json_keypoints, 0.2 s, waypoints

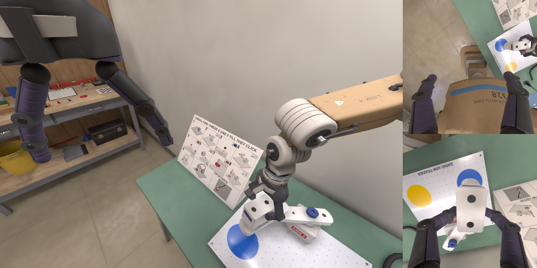R 303 -254 218, 0 0 -100, 98 21 0, 43, tips 0 -29 146, 0 31 146. L 276 64 546, 0 0 -100, 0 -100 0, 126, tips 0 75 146, 0 -74 147. Base. Camera 102 -21 670, 79 -18 -58, -22 -98 0
{"right": {"points": [302.9, -253.9, 337.9, 272.5, -260.9, 217.8, 334.1, -247.3, 218.0], "thumb": [0.0, -28.8, 145.6], "index": [0.0, 30.9, 146.4]}, "left": {"points": [276.1, 63.9, 665.9, 275.9, -8.9, 545.8, 275.8, 137.2, 546.1], "thumb": [0.0, 74.6, 146.0], "index": [0.0, -74.0, 146.6]}, "base": [0.0, 0.0, 0.000]}

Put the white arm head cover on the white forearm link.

{"right": {"points": [302.4, -253.4, 337.4, 279.0, -258.8, 217.4, 326.6, -248.3, 217.5], "thumb": [0.0, -5.7, 138.1], "index": [0.0, -2.8, 134.6]}, "left": {"points": [276.2, 63.9, 665.7, 276.1, -9.1, 545.6, 276.1, 137.0, 545.8]}, "base": [-0.5, -0.2, 0.000]}
